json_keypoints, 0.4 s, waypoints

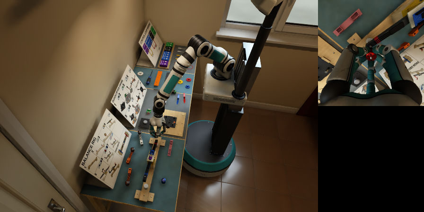R 439 466 130, 0 35 -94, 100 -1 0, 20, tips 0 -18 146, 18 -6 147, 11 15 146, -10 14 146, -17 -6 145. Base. Camera 272 1276 1378, 12 -64 -76, -98 -20 1
{"arm": {"points": [438.8, 424.7, 242.2, 418.4, 466.3, 129.7, 458.6, 466.1, 129.6], "thumb": [0.0, -18.3, 146.2], "index": [18.1, -5.6, 146.6], "middle": [10.5, 15.1, 146.3], "ring": [-10.5, 14.2, 146.4], "little": [-17.0, -5.6, 145.3]}, "base": [0.0, 0.0, 0.000]}

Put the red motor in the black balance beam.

{"arm": {"points": [436.8, 427.0, 230.9, 417.5, 470.5, 119.1, 456.4, 470.3, 119.1], "thumb": [1.0, 9.7, 127.2], "index": [-20.0, 9.2, 114.6], "middle": [-9.5, -19.0, 115.3], "ring": [12.6, -15.8, 116.4], "little": [16.6, 4.5, 117.6]}}
